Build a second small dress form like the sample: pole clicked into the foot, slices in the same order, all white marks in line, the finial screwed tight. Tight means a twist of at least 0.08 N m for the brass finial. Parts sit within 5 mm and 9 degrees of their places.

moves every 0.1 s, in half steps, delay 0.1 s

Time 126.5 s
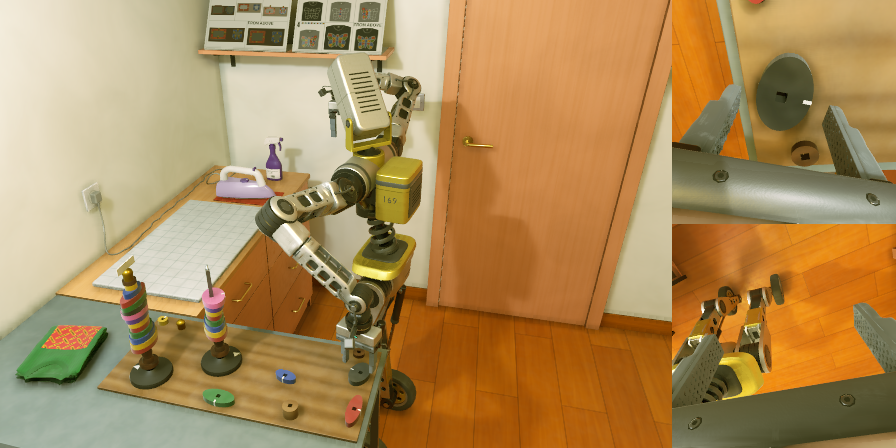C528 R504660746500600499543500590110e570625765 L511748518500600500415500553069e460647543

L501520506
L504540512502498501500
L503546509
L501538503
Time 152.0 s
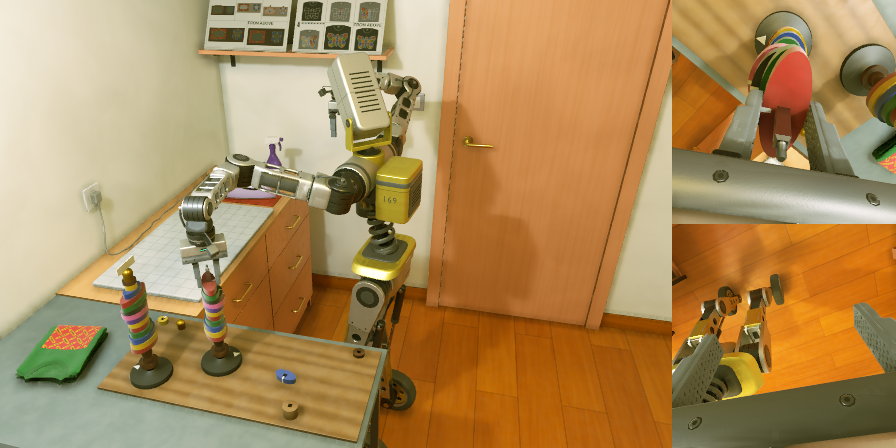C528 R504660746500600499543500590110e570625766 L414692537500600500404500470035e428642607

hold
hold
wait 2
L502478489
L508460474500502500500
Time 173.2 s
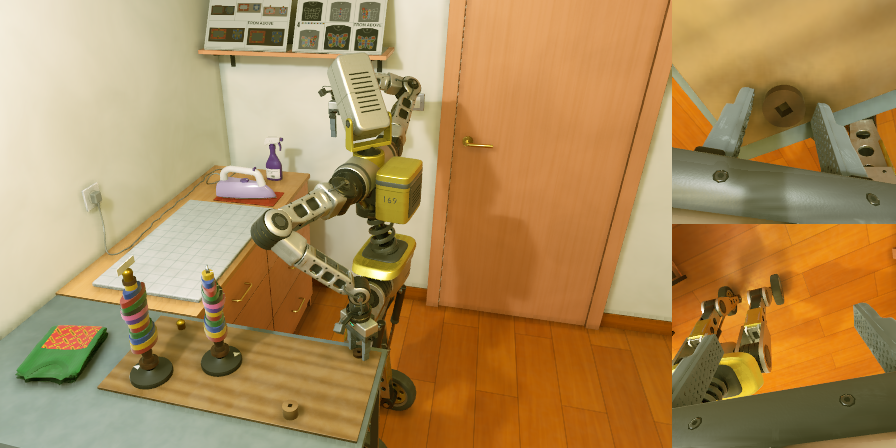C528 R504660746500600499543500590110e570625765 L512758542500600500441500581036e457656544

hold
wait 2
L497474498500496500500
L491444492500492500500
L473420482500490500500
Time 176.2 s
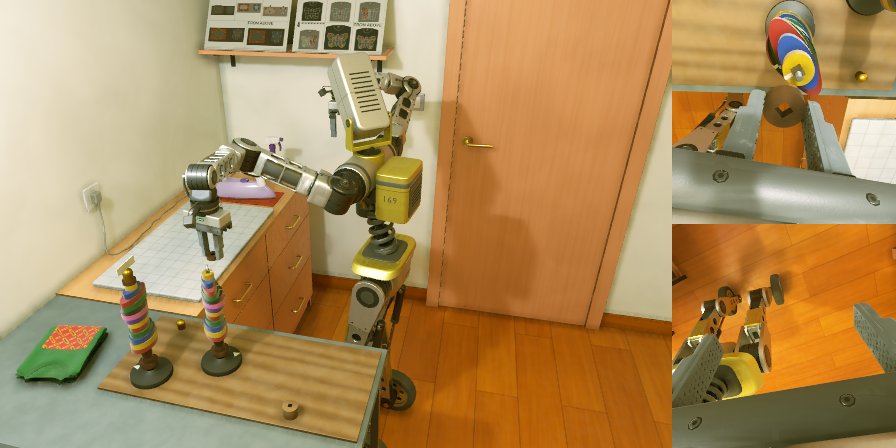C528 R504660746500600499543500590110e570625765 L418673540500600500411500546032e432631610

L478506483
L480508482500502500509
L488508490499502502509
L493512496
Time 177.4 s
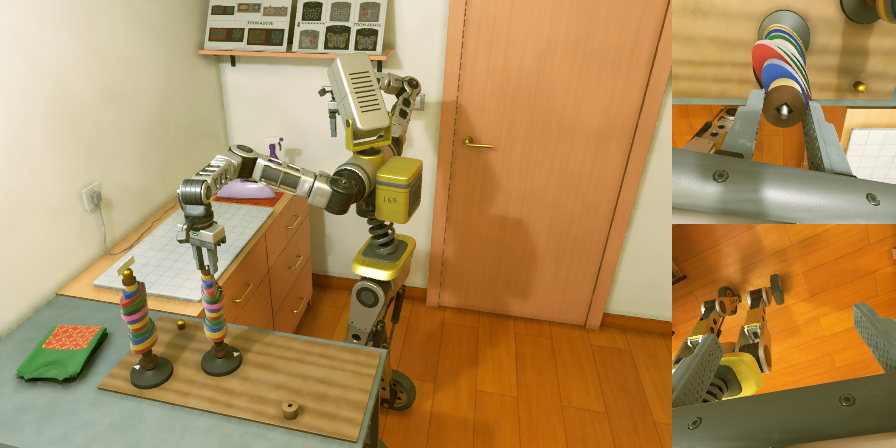C528 R504660746500600499543500590110e570625765 L414682537500600500412500547034e430635607

hold
hold
L503484514500496500500
L505474532500492500500
L504494560500486500500
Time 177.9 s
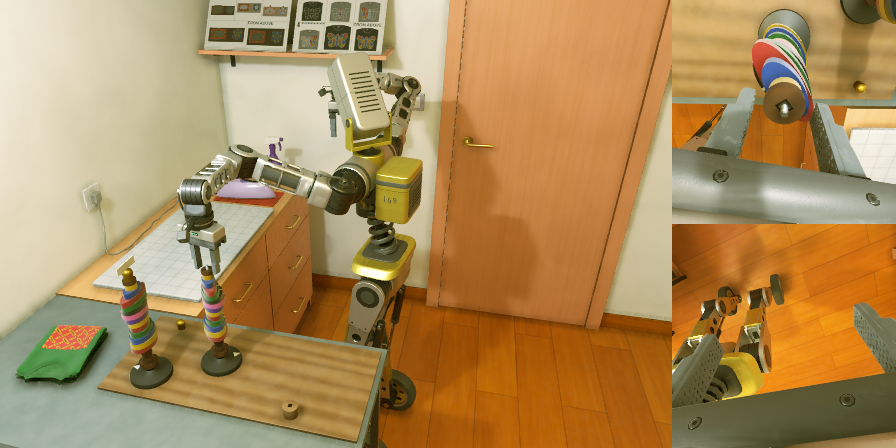C528 R504660746500600499543500590110e570625765 L415681538500600500411500546048e430635608

L498526580500480500495
L485556584501478498500
L474574576501478498500
L460584565500478500500
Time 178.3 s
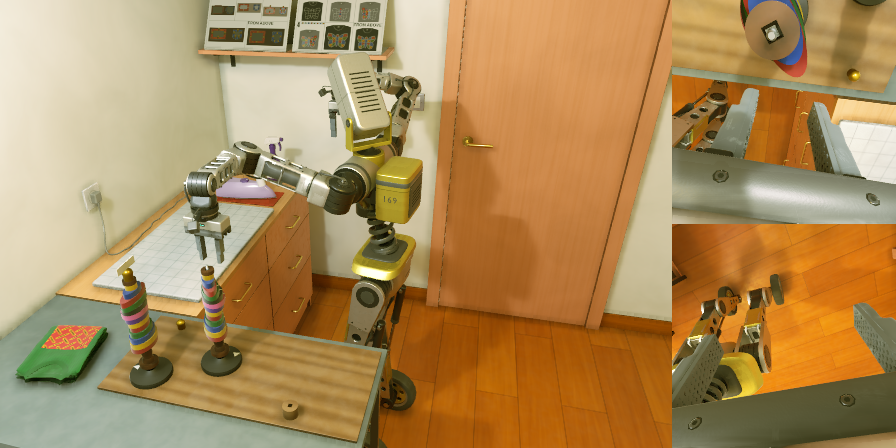C528 R504660746500600499543500590110e570625765 L414685553500600500406500534043e431639623

L452586555500480500500
L444588545502480501500
L438588536502482501500
L434588528500482500500
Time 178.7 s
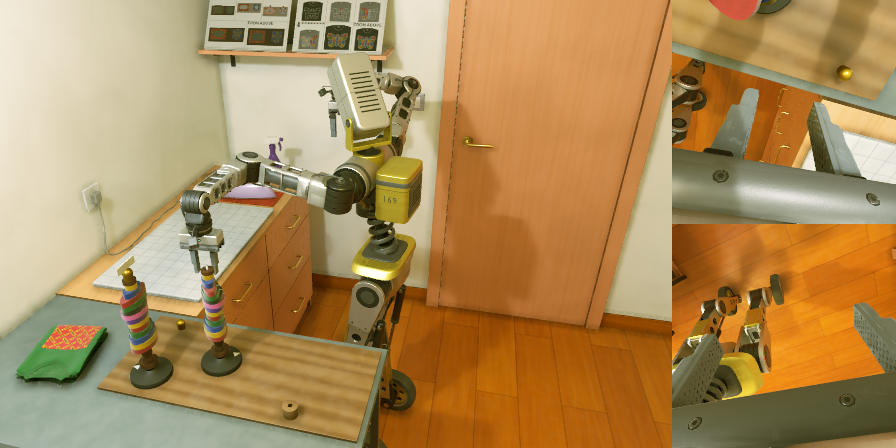C528 R504660746500600499543500590110e570625765 L404704566500600500402500519043e431651633

L432588523500480500500
L431588517500480500500
L431588514499482502500
L436586513501482503500
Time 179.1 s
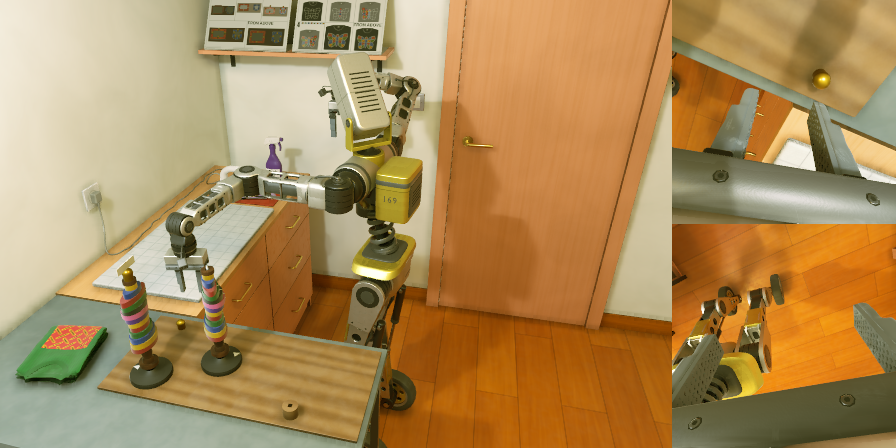C528 R504660746500600499543500590110e570625765 L389723571501600500400501504043e429662631

L447582511501482503500
L463566505499484502500
L480548501499488502500
L491524499
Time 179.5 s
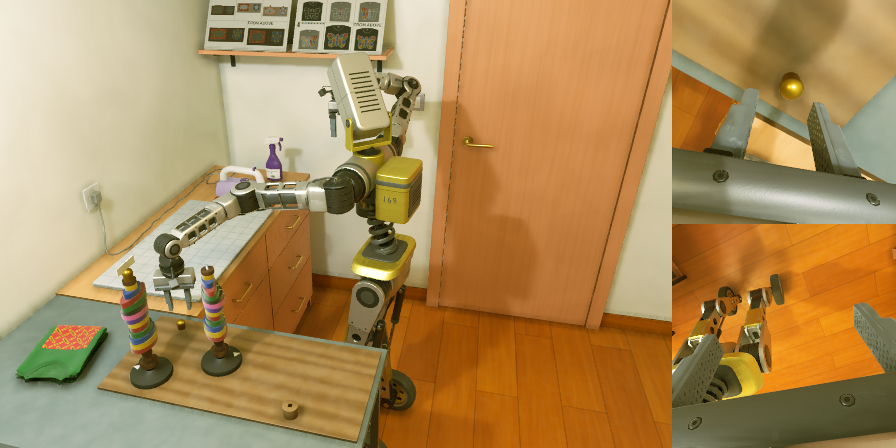C528 R504660746500600499543500590110e570625766 L378741574501600500400501491043e428672624

L497506501502498501500
hold
L500500500500500500500
hold
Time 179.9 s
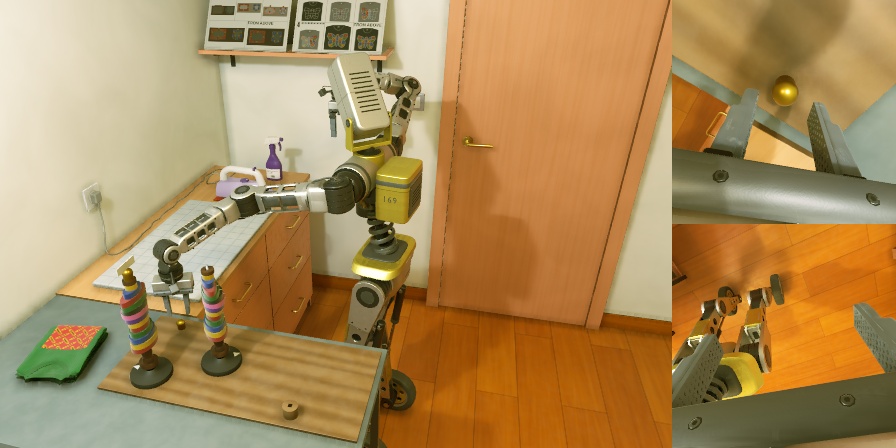C528 R504660746500600499543500590110e570625765 L377744574500600500401500488043e428674623

L500502500
L497516505
L495532511
L496544509
L499546504
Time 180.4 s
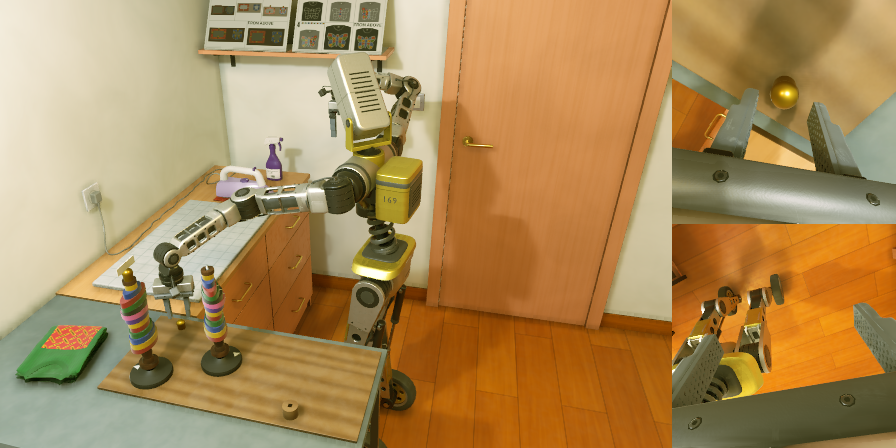C528 R504660746500600499543500590110e570625765 L376749576500600500401500488043e428676622

L500542500
L499530502
L500516500
hold
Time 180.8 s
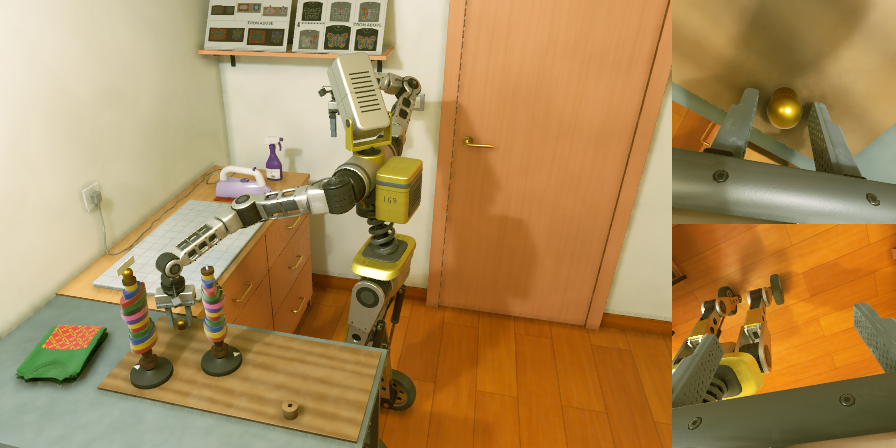C528 R504660746500600499543500590110e570625765 L376757576500600500401500488043e429680621

L500500500
L500500500500500500460
L500500500500500500460
L502500501500500500473
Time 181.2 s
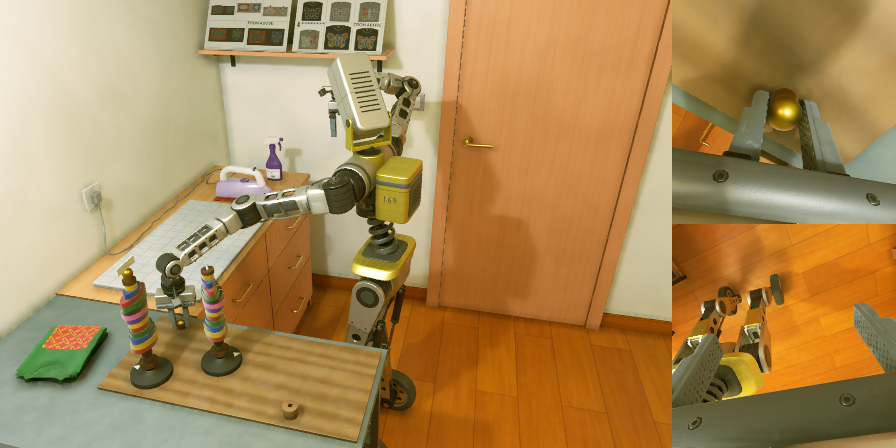C528 R504660746500600499543500590110e570625765 L376757576500600500401500488026e429681620

hold
L500500500
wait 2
L501474498500496500500
L501444496500492500500
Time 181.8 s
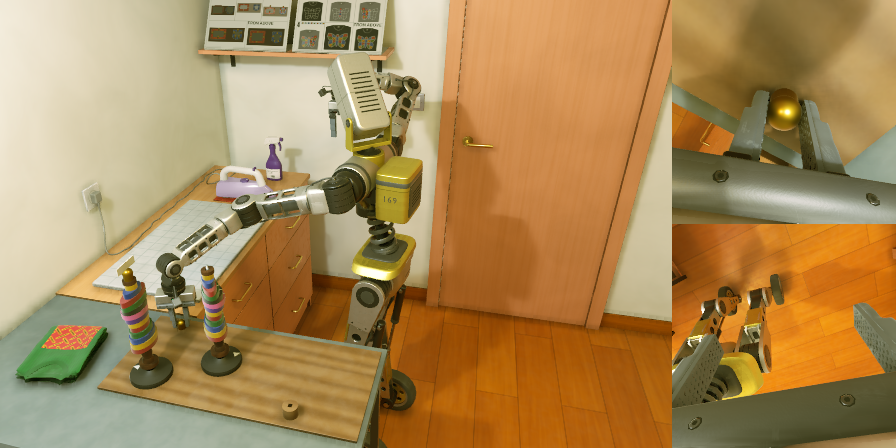C528 R504660746500600499543500590110e570625765 L376757576500600500401500488026e429681621

L505414489499482502500
L510396478498470499500
L518388466500458500500
L524390456500448500500
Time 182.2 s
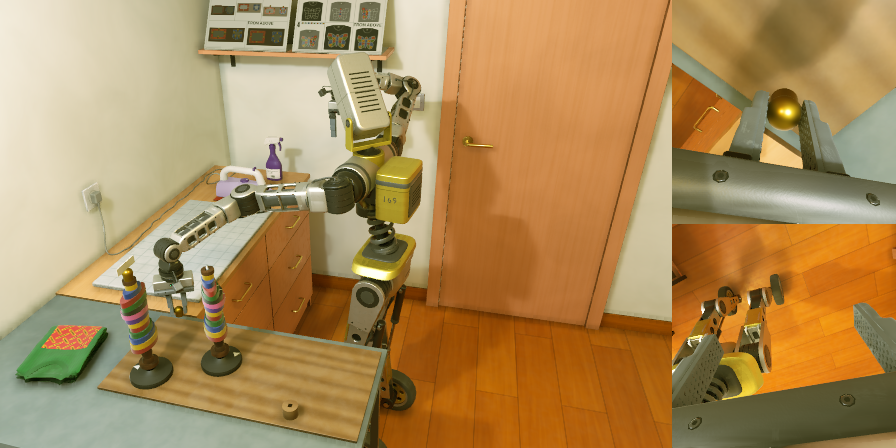C528 R504660746500600499543500590110e570625765 L377740573500600500403500474026e428671624

L529392452501438498500
L533394450501434498500
L537398448500430500500
L541402445500428500500
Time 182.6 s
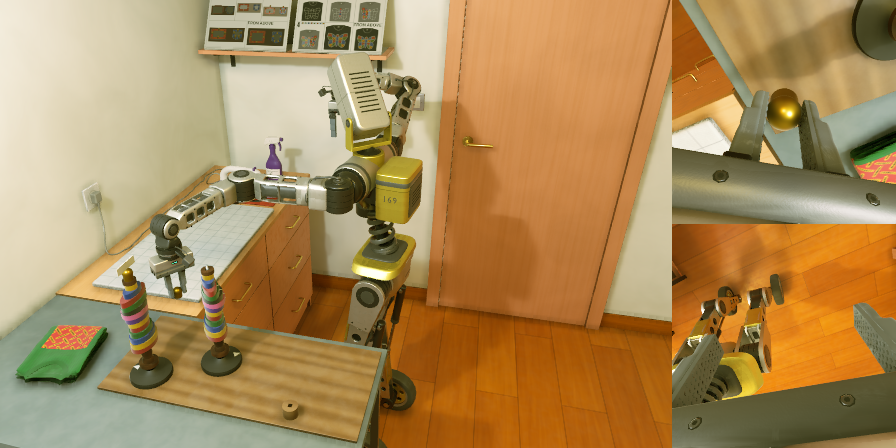C528 R504660746500600499543500590110e570625765 L383716563500600500424500435026e427659621

L544402445500428500500
L546402444500430500500
L550404446500430500500
L552406446500432500500
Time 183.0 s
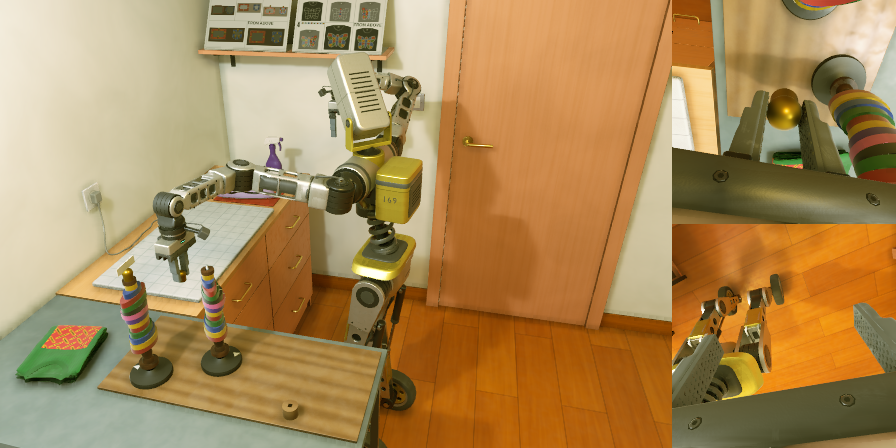C528 R504660746500600499543500590110e570625765 L393694551499600500469500405026e427648614

L555412450500436500500e514446461
L556424455501442498500e519442464
L553450468501456498500e519450479
L544474481500472500500e516464494
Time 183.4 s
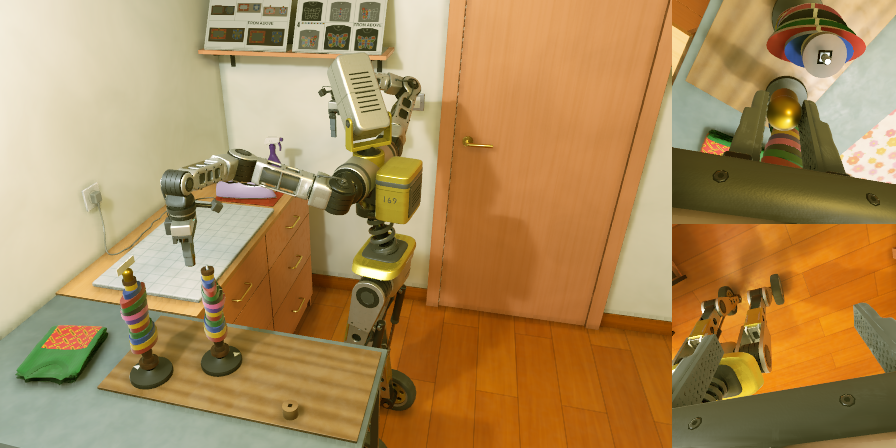C528 R504660746500600499543500590110e570625765 L405675540500600500517500401026e430636606

L524490492500486500500e509482501
Le503494502
L500500500498500499500
hold
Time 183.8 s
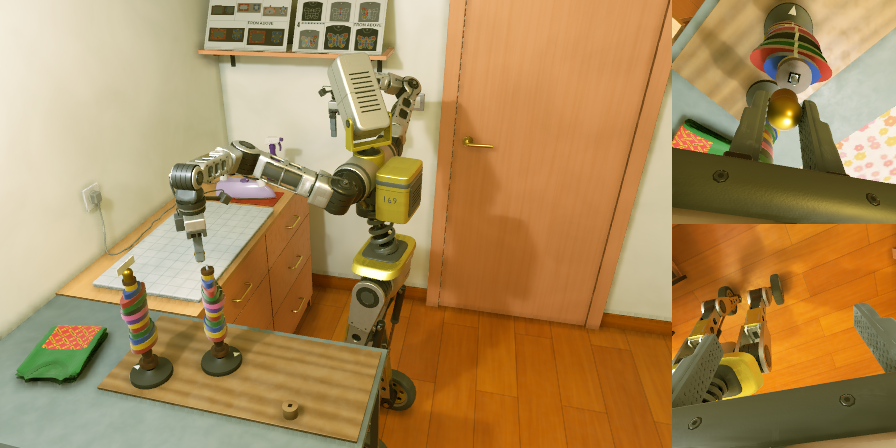C528 R504660746500600499543500590110e570625765 L411672537500600500530500405026e432631605

L502500501501500496506
L512502500509500475500e500502471
L522506500516500453500e505496446
L521506497514500457500e508494448
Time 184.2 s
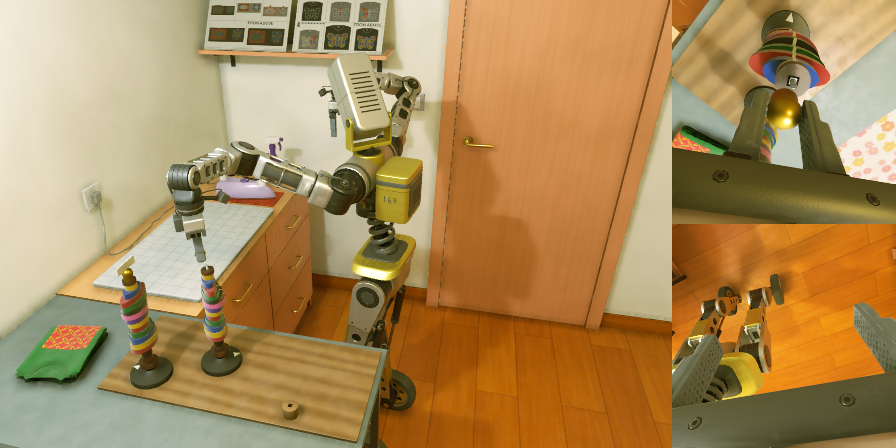C528 R504660746500600499543500590110e570625765 L412672538508600502530500405027e432632603

L514504497510500471500e506498461
L507506500505500484500e504498479
L502510501
L500514500
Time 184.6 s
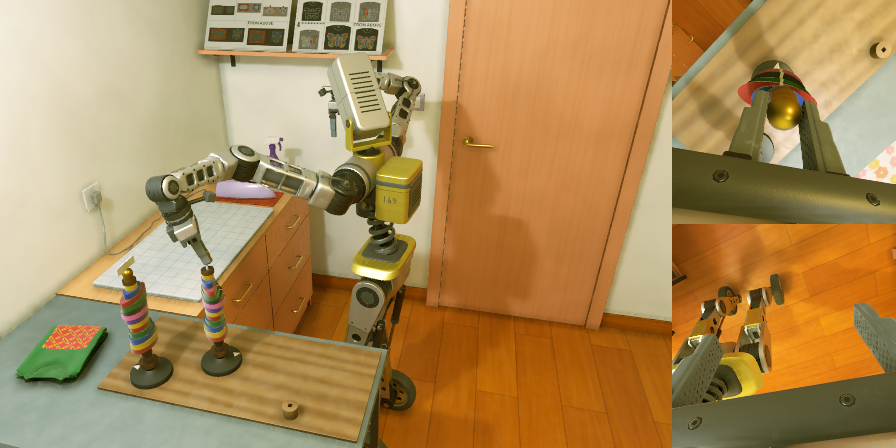C528 R504660746500600499543500590110e570625765 L415673537532594510530500405027e433631594

L499514502
L499516502
L500520500e501500503
L498518499502500501506
